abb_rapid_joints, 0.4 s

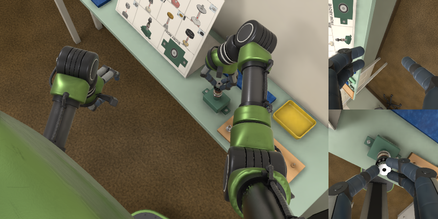R joints -19 26 64 39 -86 94, 577 26 1002, 1 -1 -100, 24 -97 1, 10, tips 0 -14 144, 12 12 146, -12 12 145. L joints 12 -20 124 -8 -108 -17, 393 298 1046, 57 7 -82, -82 10 -56, 60, tips 0 39 146, 12 -38 146, -12 -38 146. Torso joints 845. Base. Camera 71 -118 1867, 36 26 -89, 48 -88 -6
T_ROB_R: MoveAbsJ [-19.4,26.0,63.7,39.2,-85.8,93.6], vmax, fine, tool0;
T_ROB_R: g_MoveTo 9.8;
T_ROB_R: Set_thumb [0.0,-14.5,144.1];
T_ROB_R: Set_index [11.5,12.5,145.9];
T_ROB_R: Set_middle [-11.5,12.5,145.3];
T_ROB_L: MoveAbsJ [12.4,-19.9,124.3,-8.4,-108.0,-16.7], vmax, fine, tool0;
T_ROB_L: g_MoveTo 59.9;
T_ROB_L: Set_thumb [0.0,39.1,145.5];
T_ROB_L: Set_index [11.5,-37.9,146.2];
T_ROB_L: Set_middle [-11.5,-37.9,146.2];
Set_torso [845.0];
Set_base [0.0,0.0,0.0];

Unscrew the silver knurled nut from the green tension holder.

T_ROB_R: MoveAbsJ [-20.5,37.3,44.7,32.1,-106.3,54.8], vmax, fine, tool0;
T_ROB_R: g_MoveTo 0.0;
T_ROB_R: Set_thumb [0.0,-10.5,143.0];
T_ROB_R: Set_index [11.5,9.4,145.4];
T_ROB_R: Set_middle [-11.5,10.1,145.2];
T_ROB_L: MoveAbsJ [12.3,-19.9,124.3,-8.4,-108.0,-16.7], vmax, fine, tool0;
T_ROB_L: g_MoveTo 60.2;
T_ROB_L: Set_thumb [0.0,39.6,145.5];
T_ROB_L: Set_index [11.5,-38.9,146.6];
T_ROB_L: Set_middle [-11.5,-38.9,146.6];
Set_base [0.1,0.1,0.0];
